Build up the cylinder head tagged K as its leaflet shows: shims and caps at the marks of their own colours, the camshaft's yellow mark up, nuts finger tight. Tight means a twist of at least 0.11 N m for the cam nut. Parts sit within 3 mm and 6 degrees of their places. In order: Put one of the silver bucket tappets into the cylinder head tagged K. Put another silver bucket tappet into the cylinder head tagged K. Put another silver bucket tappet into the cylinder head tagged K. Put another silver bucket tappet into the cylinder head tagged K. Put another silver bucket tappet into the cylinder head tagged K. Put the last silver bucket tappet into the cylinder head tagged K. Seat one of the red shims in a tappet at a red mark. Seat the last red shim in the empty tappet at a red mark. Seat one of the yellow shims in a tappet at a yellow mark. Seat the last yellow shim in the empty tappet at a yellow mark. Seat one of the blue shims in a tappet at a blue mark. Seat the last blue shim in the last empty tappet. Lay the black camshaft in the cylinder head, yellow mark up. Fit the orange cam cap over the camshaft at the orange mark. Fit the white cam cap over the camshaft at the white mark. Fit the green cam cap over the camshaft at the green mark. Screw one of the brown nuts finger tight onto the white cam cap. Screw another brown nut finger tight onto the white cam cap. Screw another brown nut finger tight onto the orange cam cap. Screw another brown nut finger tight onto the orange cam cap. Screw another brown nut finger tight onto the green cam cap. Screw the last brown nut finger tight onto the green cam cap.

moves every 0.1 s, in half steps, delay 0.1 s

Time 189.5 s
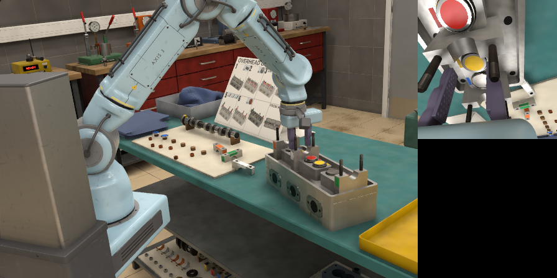C518 R545598524500600500406500465040e491496492

R500440500
R495426506
R486420517
R466442542
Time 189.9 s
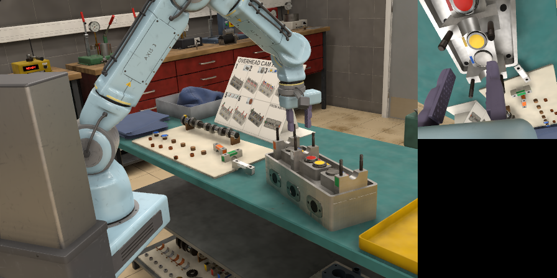C518 R544583526500600500406500466040e483490491

R445472563
R435494573
R433502575
R431504578
